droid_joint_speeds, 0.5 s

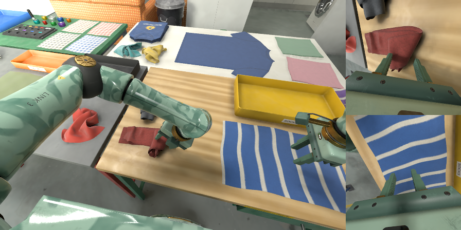R joints 72 76 -79 123 108 -94 -8, 377 -334 972, 5 7 -100, 99 -12 4, 40. L joints 86 7 -113 98 113 -118 122, 389 89 894, 11 47 -88, -20 -85 -48, 56. Torso joints 376. Base. Head 10 52. Camera 127 13 1405, 61 11 -79, 17 -99 0

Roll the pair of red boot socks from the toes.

[0.00, 0.00, 0.00, 0.00, 0.00, 0.00, 0.00, 0.64, -0.07, 0.02, -0.01, -0.04, -0.09, 0.03, -0.04, 0.49, 0.000, 0.000, 0.000, 0.000, 0.00, 0.00]
